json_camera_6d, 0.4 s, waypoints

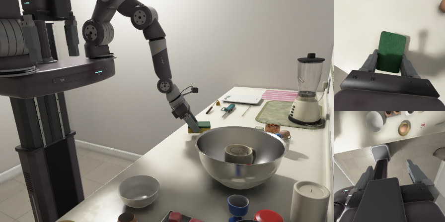R -260 -135 607, 5 95 31, -50 29 -82, 94. L 123 66 1109, 58 78 21, -7 31 -95, 59. Camera 457, -5 -95 -31
{"right": {"position": [-0.260, -0.135, 0.607], "rotation": [0.867, 0.114, -0.485, -0.496, 0.288, -0.819], "gripper": 0.094}, "left": {"position": [0.123, 0.066, 1.109], "rotation": [0.808, -0.541, -0.233, -0.069, 0.306, -0.950], "gripper": 0.059}}

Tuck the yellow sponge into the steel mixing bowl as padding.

{"right": {"position": [-0.261, -0.135, 0.607], "rotation": [0.867, 0.113, -0.485, -0.496, 0.288, -0.819], "gripper": 0.094}, "left": {"position": [0.121, 0.045, 1.102], "rotation": [0.810, -0.539, -0.233, -0.069, 0.307, -0.949], "gripper": 0.058}}
